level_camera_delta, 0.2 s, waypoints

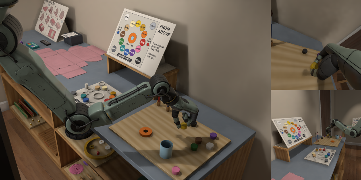R 226 745 959, 4 100 0, 97 -4 23, 11, tips 20 35 148, 21 79 150, 8 52 80, -13 50 71. Base. Camera 831, 1 51 86, 100 -2 0

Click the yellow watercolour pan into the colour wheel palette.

R499499502500500500489t502520494i503480494m500501497r500501497 B500500500
